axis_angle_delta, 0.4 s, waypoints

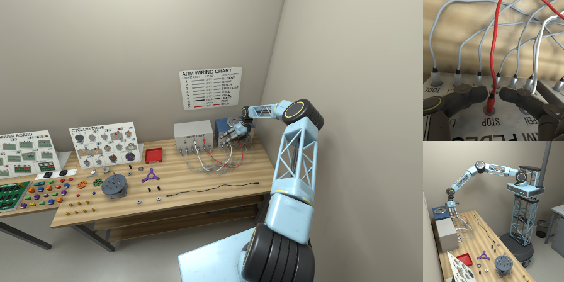R 857 -306 120, 13 14 -98, 3 99 15, 17, tips 0 -21 158, 30 124 157, 0 19 160, -30 124 157. Base. Camera 18 177 1075, 67 -22 -71, -31 -95 0

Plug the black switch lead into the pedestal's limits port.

position: -5.1 0.6 2.0; rotation: -0.94 0.34 0.01 0.5; gripper: 1.7; thumb: 0.0 0.0 0.0; index: 0.0 0.0 0.0; middle: 0.0 0.0 0.0; ring: 0.0 0.0 0.0
base: 0.0 0.0 0.0
